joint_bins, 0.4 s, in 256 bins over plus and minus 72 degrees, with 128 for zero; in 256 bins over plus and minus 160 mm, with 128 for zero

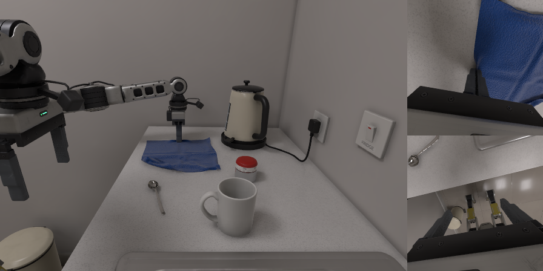R joints 112 14 -81 100 -66 100 -90, 341 9 1061, 0 0 -100, 0 -100 0, 110. L joints 88 49 -74 39 80 -98 -7, 536 502 923, 1 -5 -100, 7 -100 5, 2. Torso joints 346. Camera 607 -348 1275, 3 93 -37, 100 -2 2

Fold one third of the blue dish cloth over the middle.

128 128 128 128 128 128 128 255 134 128 121 128 133 127 129 4 128
